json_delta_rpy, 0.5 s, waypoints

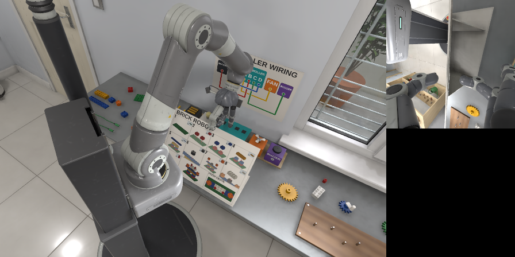R 406 71 257, -46 -22 -86, 78 37 -51, 45, tips 0 -39 161, 30 115 165, 0 30 160, -30 114 165. Base. Camera -70 -451 992, 39 56 -73, 85 -52 5

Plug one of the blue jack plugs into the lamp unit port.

{"arm": {"position": {"x": 22.0, "y": 19.0, "z": 55.6}, "rotation": {"roll": 0.8, "pitch": -1.7, "yaw": -2.2}, "grip": 0.21, "thumb": {"thumb_x": 0.0, "thumb_y": 7.7, "thumb_z": -2.9}, "index": {"index_x": 0.0, "index_y": 9.0, "index_z": -7.4}, "middle": {"middle_x": 0.0, "middle_y": -5.4, "middle_z": -0.4}, "ring": {"ring_x": 0.0, "ring_y": 9.9, "ring_z": -7.4}}, "base": {"forward": -0.3, "left": 0.0, "turn_left": 0.0}}
